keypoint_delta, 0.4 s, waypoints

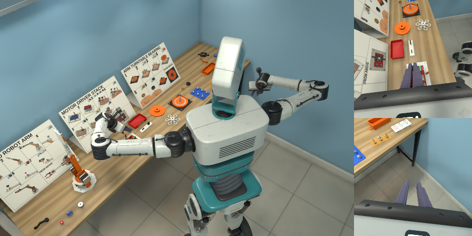R 455 1284 1422, 2 87 50, 100 0 -4, 25. L -345 1302 1153, 36 82 44, 77 0 -64, 4. Base. Camera 1403, -3 72 69, 100 4 0

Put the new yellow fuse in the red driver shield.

R500500500 L499525500496500502503500496
